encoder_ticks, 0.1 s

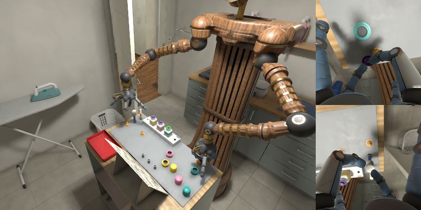R joints 77 68 -99 102 -113 86 -10, 600 -475 193, 0 0 -100, -79 -62 0, 26, tips 0 -23 163, 146 0 158, 0 23 163, -144 0 159. L joints 50 77 -131 118 -124 63 26, 474 199 74, 1 0 -100, 56 -83 1, 15, tips 0 17 163, 129 0 170, 0 -18 164, -129 0 170. Torso joints 563. Base. Camera 1235 554 1058, -56 -60 -57, -74 67 2
2920,2826,923,3213,759,3031,1933,26,0,-23,163,146,0,158,0,23,163,-144,0,159,2614,2927,561,3395,632,2760,2341,15,0,17,163,129,0,170,0,-18,164,-129,0,170,563,0,0,2048

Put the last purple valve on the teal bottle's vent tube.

2921,2826,923,3213,759,3031,1933,26,0,-23,163,146,0,158,0,23,163,-146,0,157,2574,2935,604,3427,659,2805,2384,0,0,13,161,122,0,174,0,-11,159,-121,0,174,563,0,0,2048
